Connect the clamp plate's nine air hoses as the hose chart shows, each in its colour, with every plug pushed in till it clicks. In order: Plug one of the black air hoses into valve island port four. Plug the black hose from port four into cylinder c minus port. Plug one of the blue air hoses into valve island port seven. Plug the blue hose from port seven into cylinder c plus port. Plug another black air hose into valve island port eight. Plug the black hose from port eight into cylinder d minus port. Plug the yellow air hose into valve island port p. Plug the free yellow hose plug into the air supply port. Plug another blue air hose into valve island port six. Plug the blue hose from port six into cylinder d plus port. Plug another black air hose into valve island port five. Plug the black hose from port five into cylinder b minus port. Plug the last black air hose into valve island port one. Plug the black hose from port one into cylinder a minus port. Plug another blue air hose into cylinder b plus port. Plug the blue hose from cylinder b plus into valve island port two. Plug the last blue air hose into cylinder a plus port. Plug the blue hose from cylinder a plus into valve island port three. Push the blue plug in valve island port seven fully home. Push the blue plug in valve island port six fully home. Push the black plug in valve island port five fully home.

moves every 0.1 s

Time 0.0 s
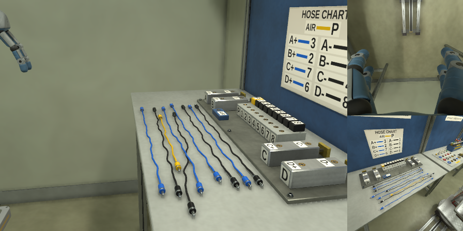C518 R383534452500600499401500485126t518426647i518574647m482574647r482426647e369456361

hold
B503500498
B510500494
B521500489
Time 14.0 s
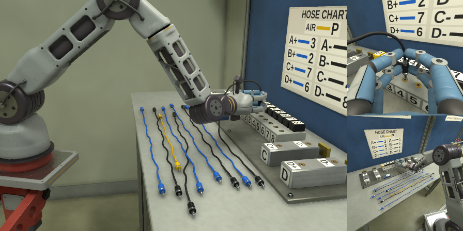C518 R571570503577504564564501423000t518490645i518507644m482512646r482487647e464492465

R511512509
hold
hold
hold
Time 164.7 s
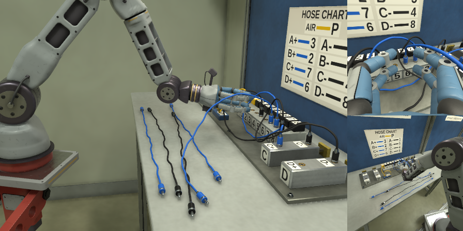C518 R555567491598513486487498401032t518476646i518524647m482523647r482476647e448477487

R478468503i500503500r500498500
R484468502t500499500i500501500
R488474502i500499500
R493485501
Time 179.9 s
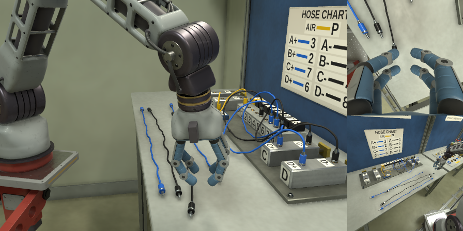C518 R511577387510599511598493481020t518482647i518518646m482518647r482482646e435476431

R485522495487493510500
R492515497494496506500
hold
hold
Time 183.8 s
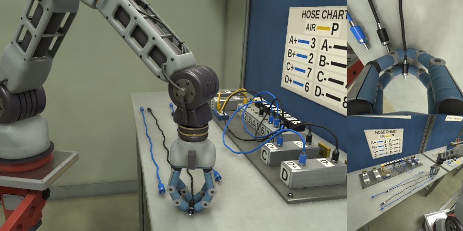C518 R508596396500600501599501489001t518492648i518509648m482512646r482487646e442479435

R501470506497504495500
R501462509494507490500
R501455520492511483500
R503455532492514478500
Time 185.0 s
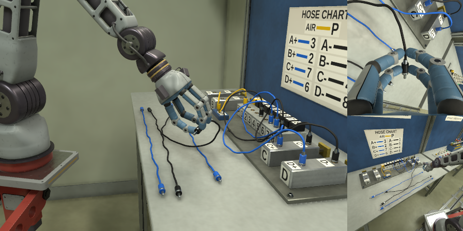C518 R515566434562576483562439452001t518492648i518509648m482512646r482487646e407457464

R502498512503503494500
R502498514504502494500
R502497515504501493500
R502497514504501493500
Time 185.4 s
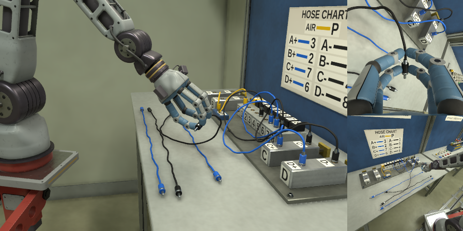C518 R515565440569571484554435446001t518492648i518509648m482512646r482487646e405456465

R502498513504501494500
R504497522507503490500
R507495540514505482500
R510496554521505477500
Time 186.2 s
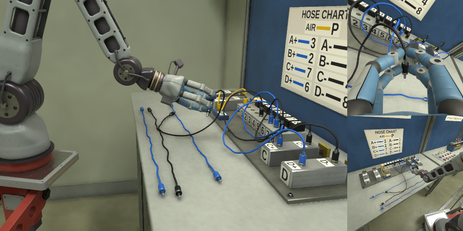C518 R525564475594535503520454413001t518492648i518509648m482512646r482487646e419460471

R533517552529496483500
R542517543528496483500
R552516530526497483500
R558513518520499486500
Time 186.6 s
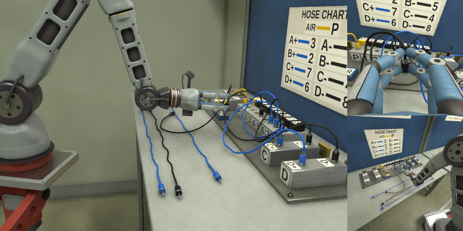C518 R542569493598508516517487402000t518492648i518509648m482512646r482487646e448476479

R560509510510500492500
R555504506
R548502503
R539501501t500512495i500485493m500489495r500511496
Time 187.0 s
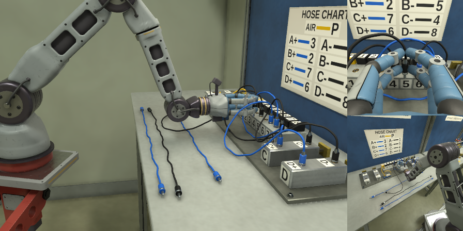C518 R565572496599499516516495401000t518492648i518509647m482512646r482487646e461488480

R529501500t500509496i500488495m500493497r500507497
R518500500
R508500500m500492497
hold
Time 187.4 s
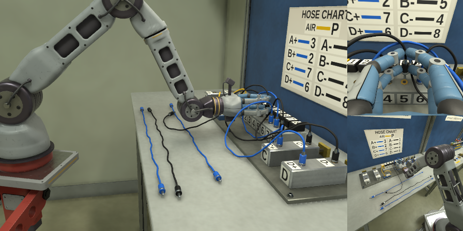C518 R573572497599499516516495401001t518492648i518509648m482512646r482487646e464491480

hold
hold
hold
hold
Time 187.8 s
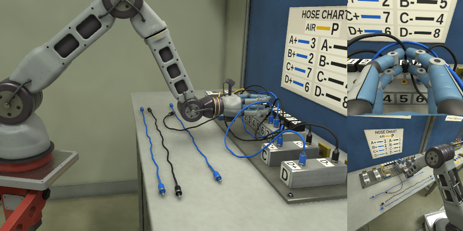C518 R573572497599499516516495401001t518492648i518509648m482512646r482487646e464491480

hold
hold
hold
R500503501500500501500
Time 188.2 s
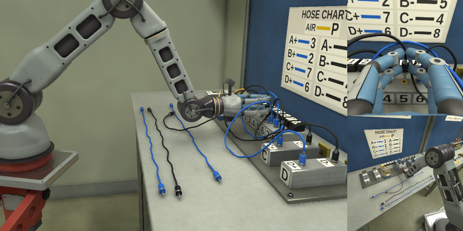C518 R573572497599499516516495401001t518492648i518509648m482512646r482487646e464491480

R499505501
R499506501500500501500
R500505500
R501504500
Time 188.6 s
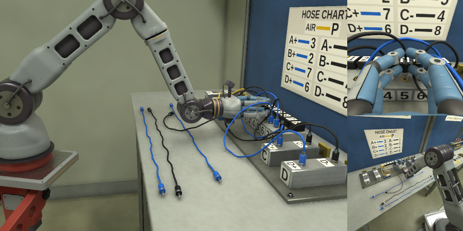C518 R573574497599501516516495401001t518492648i518509648m482512646r482487646e464492480

R501503500
R500503500
R500503500
R500502500
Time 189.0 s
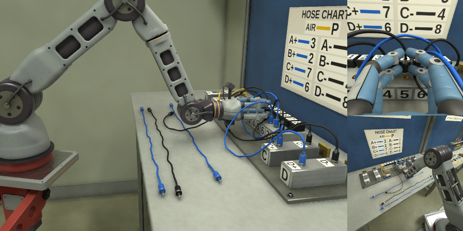C518 R573575497599501516516495401001t518492648i518509648m482512646r482487646e465493481

R500501500
hold
hold
R499502500
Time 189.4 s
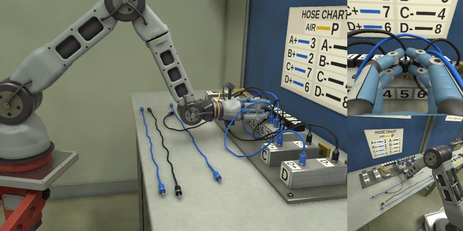C518 R573575497599501516516495401001t518492648i518509648m482512646r482487646e465493481

R499503500
R500505500
R500508500
R500510500
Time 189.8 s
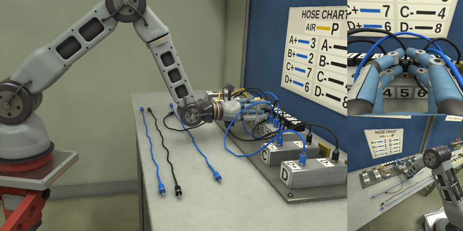C518 R573577497599500516516495401001t518492648i518509648m482512646r482487646e466494481

R500510500
R500511500r500507498
R499511500
R500511500
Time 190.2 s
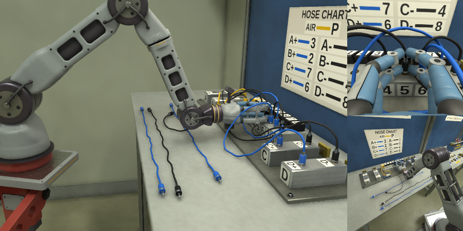C518 R573579497599500516516495401001t518492648i518509648m482512646r482488645e467496481

hold
R500508500
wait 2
R500504500t500507496i500490495m500493497r500506498
R500501500t500501498i500498498m500498499r500501500
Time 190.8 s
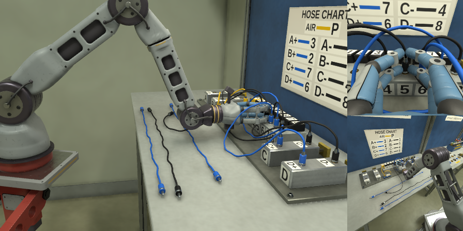C518 R573579497599500516516495401001t518492647i518509647m482512646r482488646e467496481

R500500500t500493499i500506499m500504500r500496501
R498500499t500491499i500509499m500505500r500495501
R487497498t500491500i500510500m500506501r500495501
R473491495i500506500
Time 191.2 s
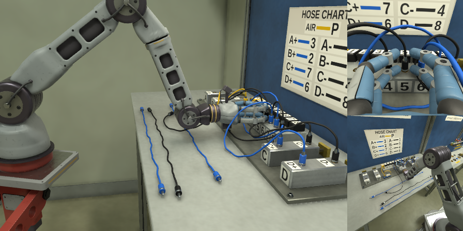C518 R569578496599501516516495401018t518483646i518517646m482517647r482483647e466494481

R460482494i500502500m500504500
R454474493499500500500m500501500
R454469498496499501500m500499500
R459469503490499502500
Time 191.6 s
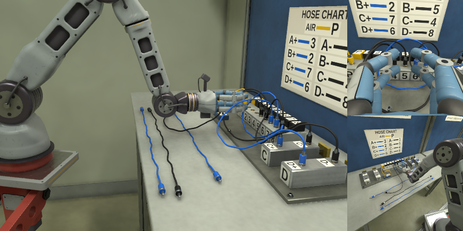C518 R551567495599503517517491402020t518482647i518518646m482519647r482482647e454481479

R466475511481497504500
R473483517473495506500
R478489520469493506500
R481493521468491505500
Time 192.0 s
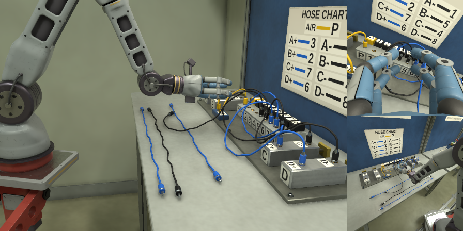C518 R540561501596517520526456414020t518482647i518518646m482518647r482482647e436469480

R483495521469490505500
R484496521469489505500
R485496520469487504500
R487497519469486504500
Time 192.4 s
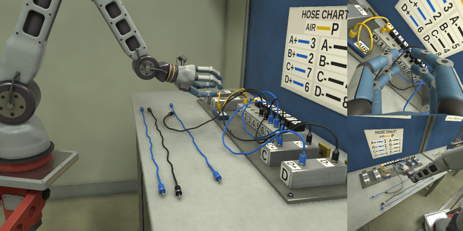C518 R533560510591533525541426447020t518482647i518518646m482518647r482482647e424463480

R487498519469485504500
R487499519470484503500
R487499519471483503500
R488501519471482503500
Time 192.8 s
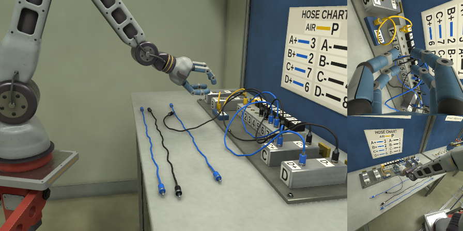C518 R527560518583548528552415494020t518482647i518518646m482518647r482482647e416460481

R487501519471480503500
R488502518471479503500
R488502518472478503500
R489504518473477503500
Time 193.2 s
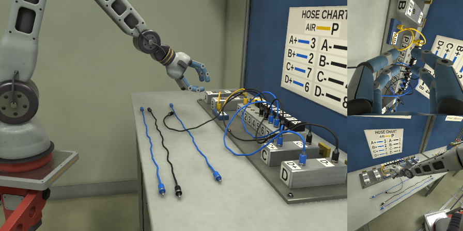C518 R522561526572563529549425544020t518482647i518518646m482518647r482482647e412458481

R488504518474476504500
R488505518474475504500
R488505519475474504500
R488506519476473504500
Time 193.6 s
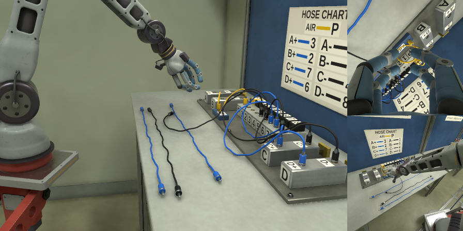C518 R516564533558577526528451583020t518482647i518518646m482518647r482482647e412459483

R488507519478471505500
R488508519478470506500
R488508520479469506500
R488508519480469506500
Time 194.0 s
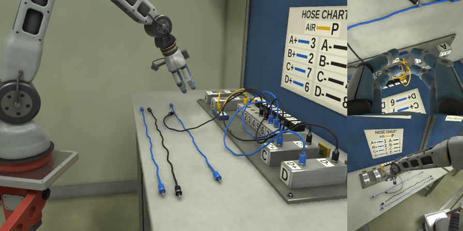C518 R511567540540589521490481598020t518482647i518518646m482518647r482482647e416460488

R488508519482468507500
R488510520483467508500
R487512521484467509500
R487513521485467510500
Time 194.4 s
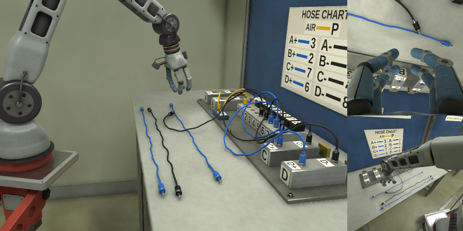C518 R505572548520597513447500585020t518482647i518518646m482518647r482482647e422464494

R487516521486466511500
R487519521488467511500
R488522518491475510500
R491522514494483507500
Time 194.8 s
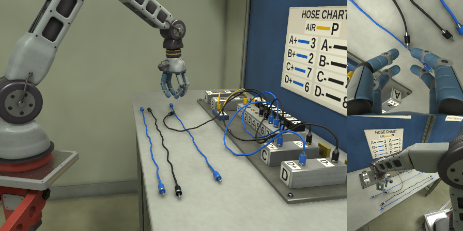C518 R499580556502600502417501556020t518482647i518518646m482518647r482482647e430471504

R495514508497491504500
R498505502
hold
hold
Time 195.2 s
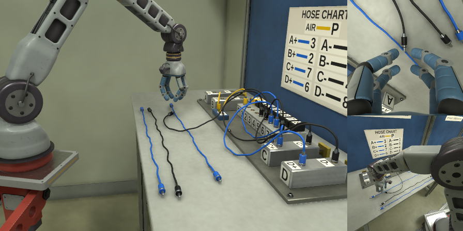C518 R498582557500600500414500551020t518482647i518518646m482518647r482482647e433474507

R497508490500500500500t500498500i500502500m500502500r500498500
R494516481t500495500i500505500m500505500r500495500
R493523476499499500500t500493500i500507500m500507500r500493500
R493526479
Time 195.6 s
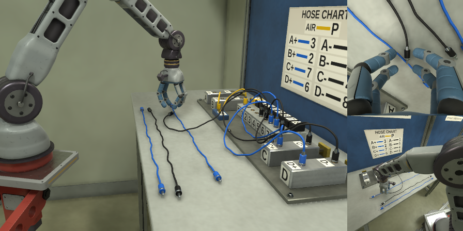C518 R496589550500600499414500551031t518476647i518523646m482523647r482477647e433473505

R495526486499499501500
R498522494
R500514499
hold
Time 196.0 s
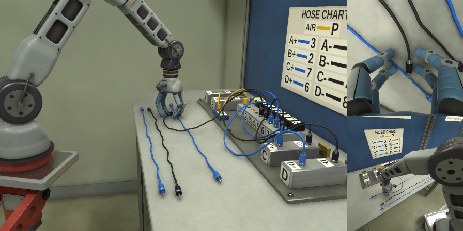C518 R495597547499600499413500550034t518475647i518525646m482525647r482475647e436475506

hold
Rt500502500i500499500m500498500r500502500
Rt500505500i500495500m500494500r500505500
hold
Rt500505500i500495500m500494500r500505500
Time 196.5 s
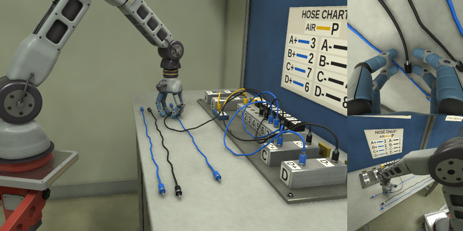C518 R495597547499600499413500550026t518479647i518521646m482520647r482479647e436475506

Rt500505500i500495500m500494500r500505500
Rt500505500i500496500m500494500r500505500
Rt500505500i500495500m500494500r500506500
Rt500505500i500495500m500499500r500506500
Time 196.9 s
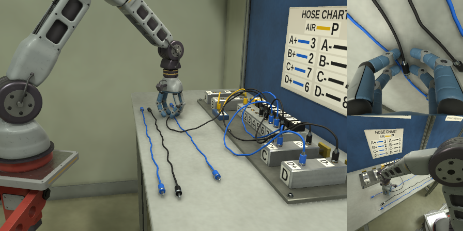C518 R495597547499600499413500550015t518485647i518516646m482515647r482483647e435475506

Rt500505500i500495500r500506499
Rt500505500i500495500r500506499
Rt500505500i500495500r500506499
Rt500505500i500495500r500506500
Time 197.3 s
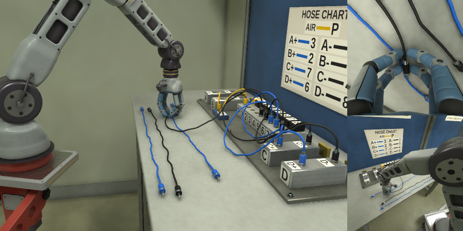C518 R495597547499600499413500550004t518491647i518510647m482517647r482487647e436475506

Rt500506500i500495500r500506500
Rt500506499i500495500r500506499
Rt500507499i500494499r500507499
Rt500506499i500493499r500503499
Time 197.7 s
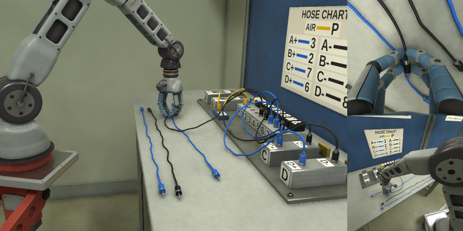C518 R495597547499600499413500550001t518493648i518510648m482518648r482490648e435475506

Rt500506498i500493498m500493498r500506498
Rt500511495i500486494m500486495r500513494
Rt500515492i500480490m500479492r500519491
Rt500516492i500479489m500479492r500521490
